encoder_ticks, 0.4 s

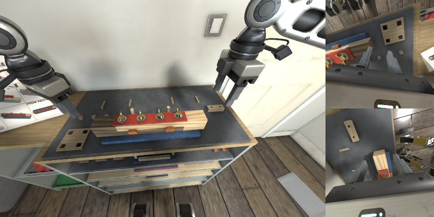R joints 103 49 -85 109 103 -102 -34, 406 -198 201, 0 0 -100, -100 -8 0, 69. L joints 113 72 -101 119 102 -96 -157, 362 301 166, 0 0 -100, 41 91 0, 40. Torso joints 405. Base. Head 0 45. Camera 121 0 420, 71 0 -71, 0 -100 0
3219,2608,1086,3285,3220,890,1666,69,3336,2864,900,3404,3207,955,264,40,405,0,0,2048,2047,2560

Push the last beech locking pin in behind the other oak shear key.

done
